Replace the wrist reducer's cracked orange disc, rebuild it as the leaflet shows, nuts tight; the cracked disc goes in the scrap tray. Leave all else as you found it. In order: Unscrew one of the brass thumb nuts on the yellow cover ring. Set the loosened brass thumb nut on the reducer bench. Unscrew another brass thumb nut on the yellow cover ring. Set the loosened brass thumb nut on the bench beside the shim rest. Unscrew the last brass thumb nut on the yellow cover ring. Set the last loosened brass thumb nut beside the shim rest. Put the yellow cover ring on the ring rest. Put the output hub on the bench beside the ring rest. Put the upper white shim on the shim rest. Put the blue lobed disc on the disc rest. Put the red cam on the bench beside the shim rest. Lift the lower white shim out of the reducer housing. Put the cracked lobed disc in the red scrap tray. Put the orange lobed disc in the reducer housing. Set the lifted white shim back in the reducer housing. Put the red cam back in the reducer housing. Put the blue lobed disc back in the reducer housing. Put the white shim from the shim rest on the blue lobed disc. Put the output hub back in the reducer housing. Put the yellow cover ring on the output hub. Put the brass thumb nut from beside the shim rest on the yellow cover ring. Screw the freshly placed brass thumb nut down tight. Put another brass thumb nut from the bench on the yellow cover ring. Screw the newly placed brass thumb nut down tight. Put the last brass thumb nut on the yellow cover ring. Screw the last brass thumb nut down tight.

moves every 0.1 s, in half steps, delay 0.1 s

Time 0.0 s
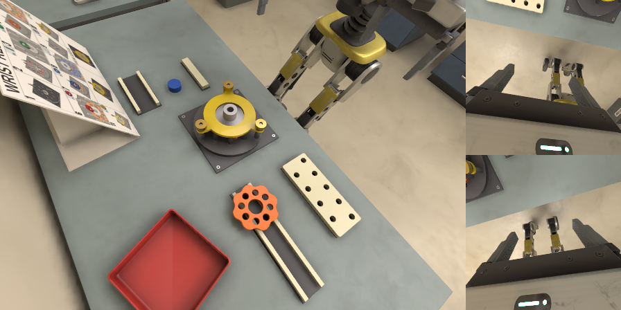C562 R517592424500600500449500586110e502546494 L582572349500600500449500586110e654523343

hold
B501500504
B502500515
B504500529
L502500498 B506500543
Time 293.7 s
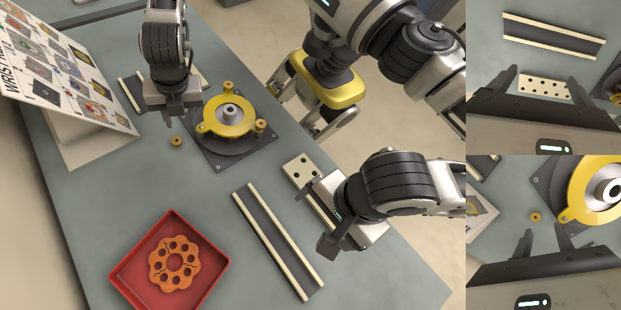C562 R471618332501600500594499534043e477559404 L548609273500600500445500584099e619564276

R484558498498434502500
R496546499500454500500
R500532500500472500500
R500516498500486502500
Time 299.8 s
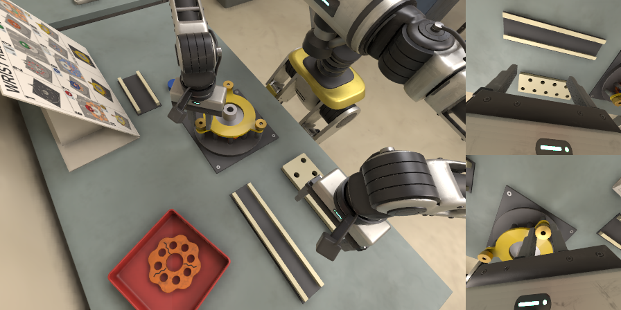C562 R487620335500600500402500519028e475562406 L548609273500600500445500584099e619564276

R500504500500570500500
R500504500500592500500
R500504500500604500500e500494500
R500504500500608500500
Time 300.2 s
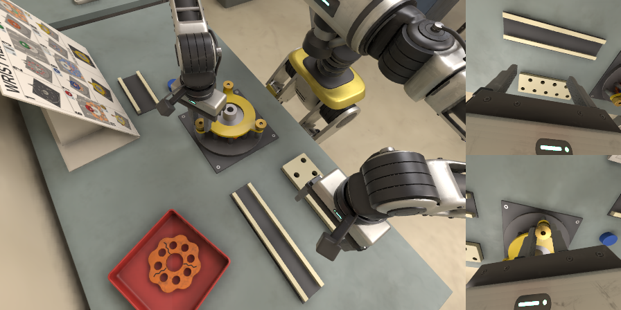C562 R487620335500600500426500567028e475561406 L548609273500600500445500584099e620563276

R498504500500610500500
R498504502500610500500
R498504502500610500500
R498504502500610500500
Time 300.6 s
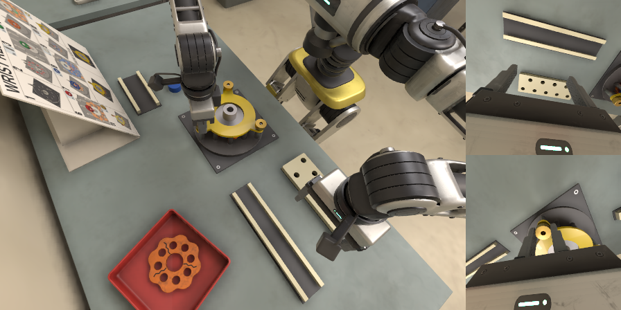C562 R487620335500600500499500600028e475561406 L548609273500600500445500584099e620563276

R498502502500610500500
R498502502500610500500
R500502502500610500500e499492504
R499502504500610500500
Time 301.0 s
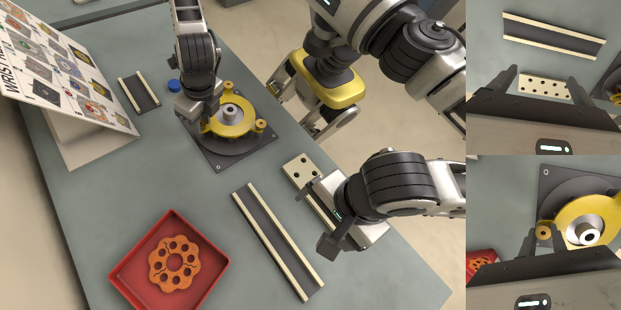C562 R487620334501600500574500567028e475560406 L548609273500600500445500584099e620563276

R499502504500610500500
R499502504500610500500
R499502504500610500500
R501502504502610500500
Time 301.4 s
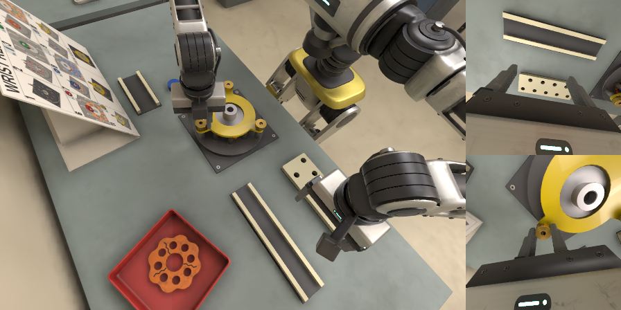C562 R487620334500600499600500490028e475559406 L548609273500600500445500584099e620563276

R501502504502608498500e502488498
R501502504500608498500
R501502504500610500500
R502502502500610498500
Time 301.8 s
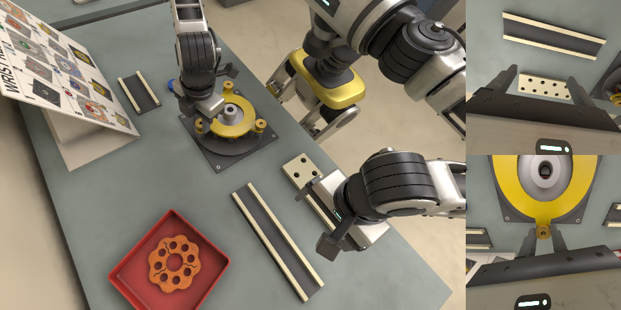C562 R486620334499600499560499420028e476556406 L548609273500600500445500584099e619564276

R502502502500610498500
R502502502500610500500
R502502502500608500500
R502502502500608498500
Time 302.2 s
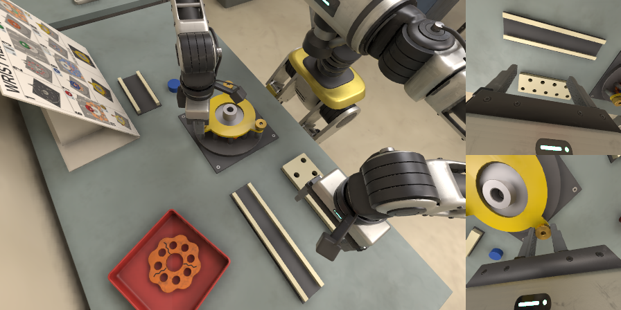C562 R486620335499600500480499402028e476555405 L548609273500600500445500584099e619564276

R502502500500606498500
R502502500500596500500
R502502500500574500512
R502502500500514500500
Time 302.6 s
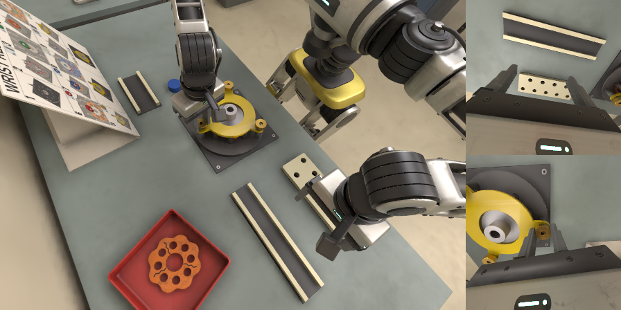C562 R486621335499600500419500442028e477553405 L548609273500600500445500584099e619564276

R500500500500450500500
R498500500500412500500
R498500500500398500500
R500500500500392500500
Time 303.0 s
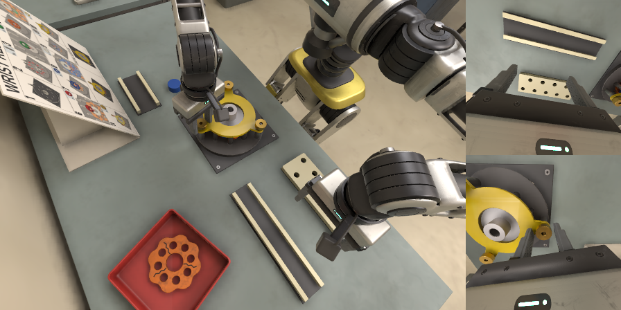C562 R487621335499600500448500415040e476555405 L548609273500600500445500584099e619564276

R500500500500390500500
R500500500500390500500
R500500500500392500500
R500500500500392500500
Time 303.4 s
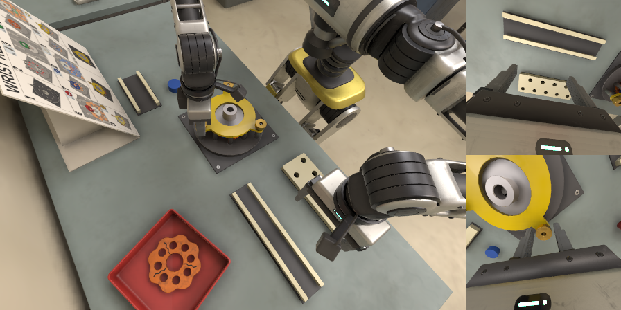C562 R486621335500600500529500404040e475557406 L548609273500600500445500584099e619564276

R500500500500392500500
R500500500500392500500
R500500500500390500500
R500500500500390500500
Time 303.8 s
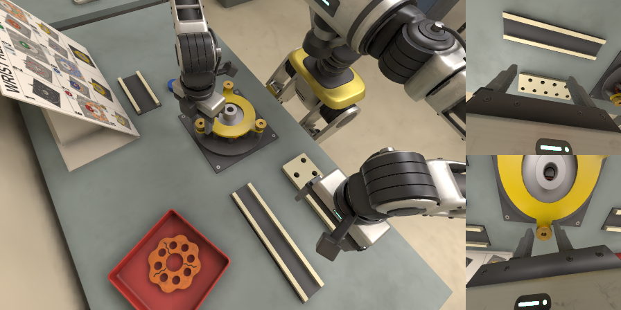C562 R487621335500600499590500456040e475558406 L548609273500600500445500584099e619564276

R500500500500392500500
R500500500500392500500
R500500500500392500500
R500500500500392500500
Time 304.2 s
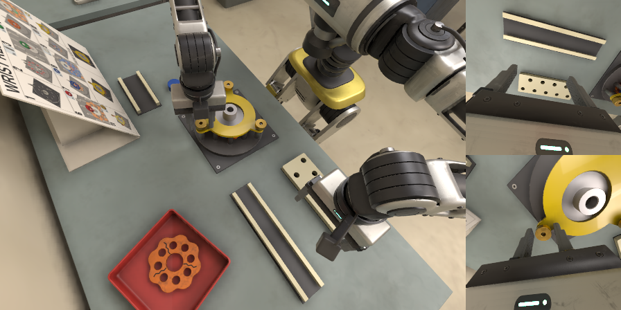C562 R487621335500600499593500537040e475560406 L548609273500600500445500584099e619564276

R500500500500390500500
R500500500500390500500
R500500500500392500500
R500500500500392500500
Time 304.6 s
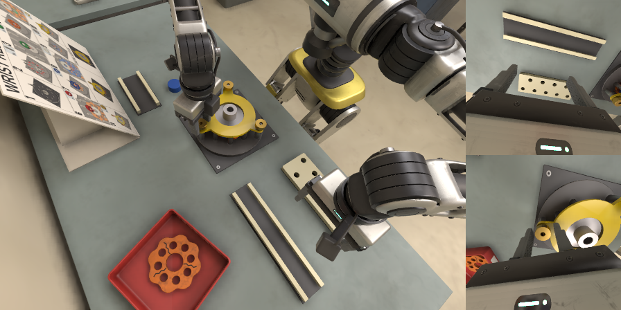C562 R487621335501600500534500594040e475561406 L548609273500600500445500584099e619564276

R500500500500390500500
R500500500500390500500
R500500500502392500500
R500500500502392500500
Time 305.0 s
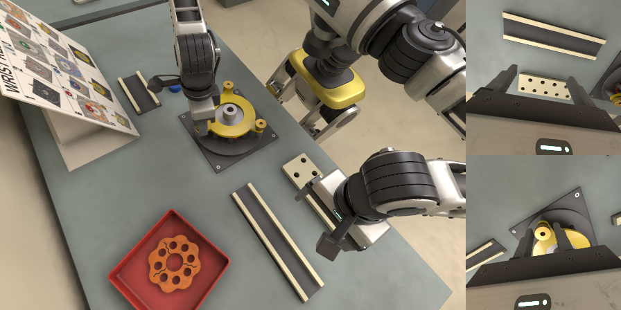C562 R486621335500600500453500588040e475562406 L548609273500600500445500584099e619564276

R500500500500394500500
R500500500500404500500
R500500500500420500500
R500500500500452500500
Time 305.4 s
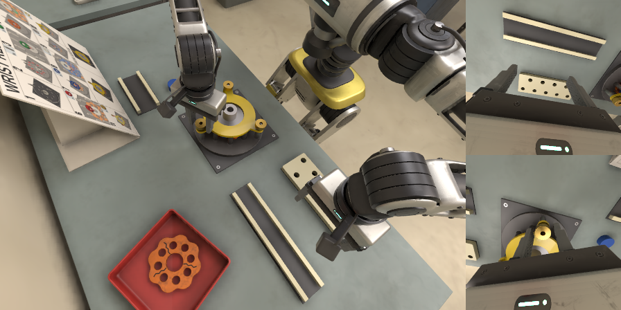C562 R486621335500600501405500532040e475562406 L548609273500600500445500584099e619564276

hold
hold
hold
R500500500500534500460
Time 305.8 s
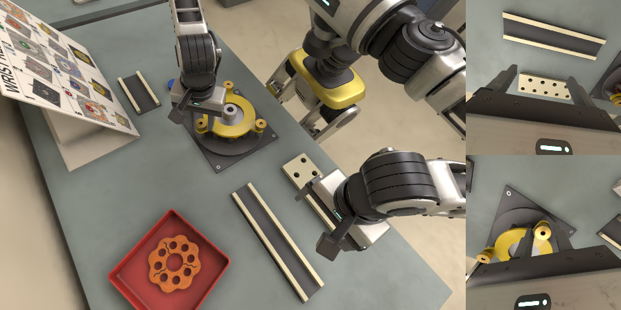C562 R486621335500600501402500519040e475562406 L548609273500600500445500584099e619564276

R500502500500570500500
R500500500500592500500
R500500500500604500500
R498500500500608500500e500492500
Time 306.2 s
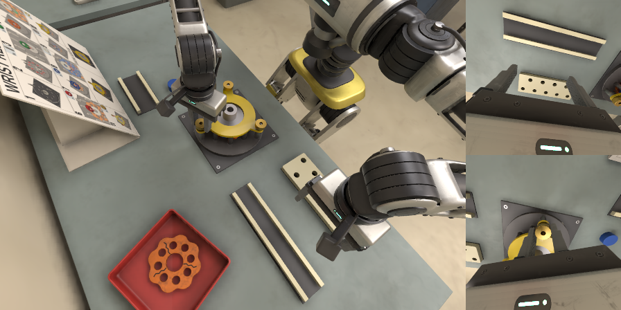C562 R487621335500600501426500567029e475562406 L548609273500600500445500584099e620564276

R498500500500608500500
R498500500500610500500
R498500502500610500500
R498500502500608500500
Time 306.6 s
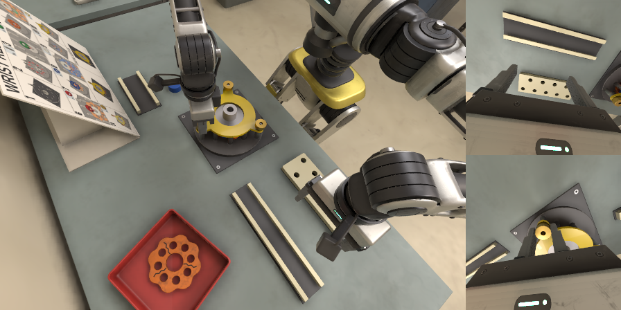C562 R487621335501600500500500600029e475561406 L548609273500600500445500584099e620563276

R498500502500608500500
R498500502500610500500
R497500503500610500500
R499500504500610500500e500488502
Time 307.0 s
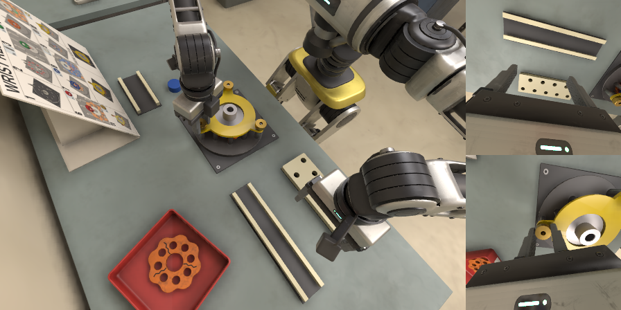C562 R487621334501600499574500567029e475560406 L548609273500600500445500584099e620563276

R499500504502610500500
R499500504502608500500
R499500504502608500500
R501500504502610500500
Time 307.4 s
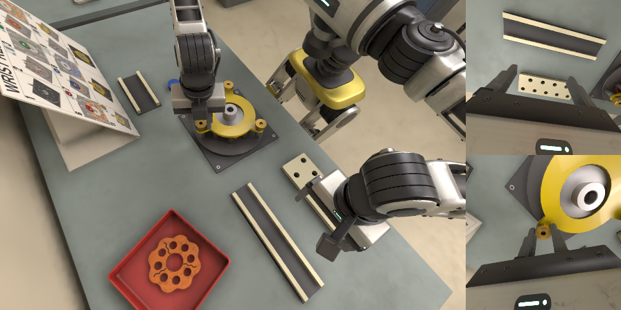C562 R487621334500600499600500491029e475558406 L548609273500600500445500584099e619564276

R501500504502610500500
R501500504500608500500
R501500504500608500500
R501500504500608498500
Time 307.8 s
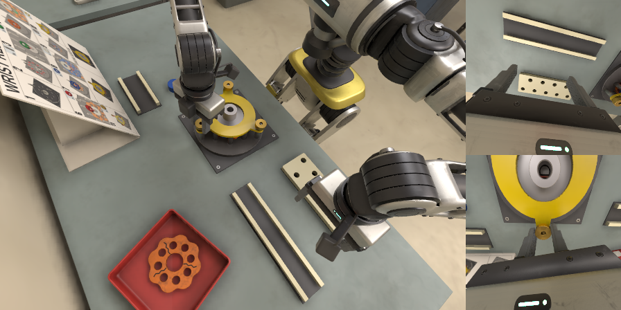C562 R486621334499600499560499420029e475557406 L548609273500600500445500584099e619564276

R503500503500608498500
R503500503500610498500
R503500503500610498500
R503500503500608498500
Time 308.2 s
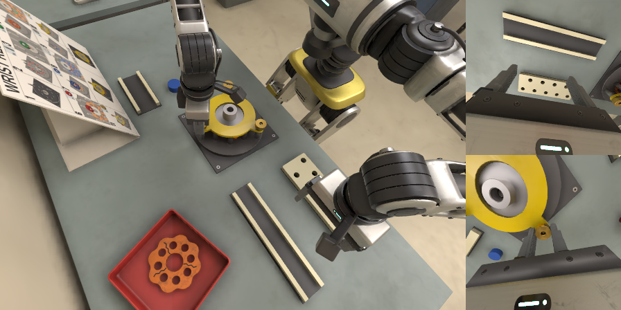C562 R486621335499600500480499402029e476555405 L548609273500600500445500584099e619564276

R502500500500606500500
R502500500500596500500
R502500500500574500511
R502500500500512500500
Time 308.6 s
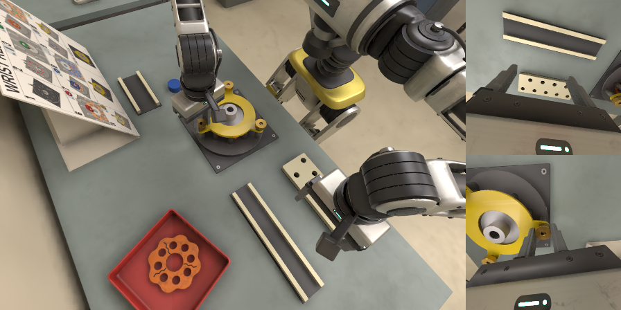C562 R486621335499600500418499442029e476554405 L548609273500600500445500584099e619564276

R500500500500450500500
R500502500500414500500
R500500500500396498500
R500500500500392500500
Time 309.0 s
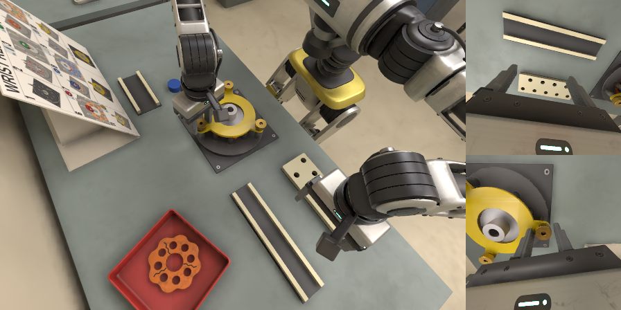C562 R487621335499600500448500415040e476555405 L548609273500600500445500584099e619564276

R500500500500392500500
R500500500500390500500
R500500500500390500500
R500500500500392500500
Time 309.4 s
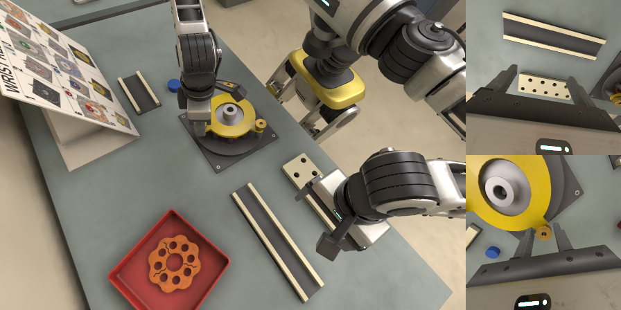C562 R486621335500600500528500404040e475557406 L548609273500600500445500584099e619564276

R500500500500392500500
R500500500500390500500
R500500500500390500500
R500500500500392500500
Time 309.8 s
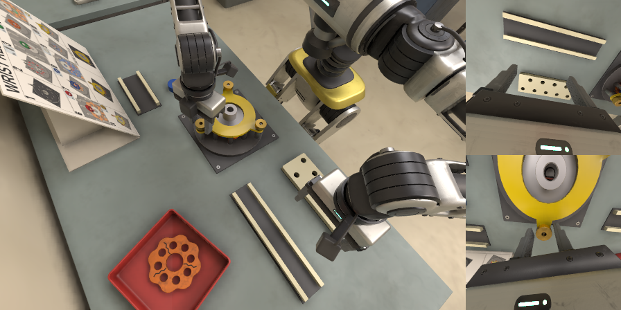C562 R487621335500600499590500457040e475559406 L548609273500600500445500584099e619564276

R500500500500392500500
R500500500500392500500
R500500500500392500500
R500500500500390500500
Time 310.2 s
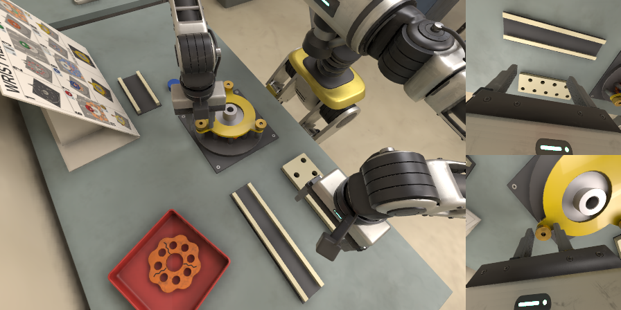C562 R487621335500600500593500537040e475560406 L548609273500600500445500584099e619564276

R500500500500390500500
R500500500500392500500
R500500500500392500500
R500500500500392500500
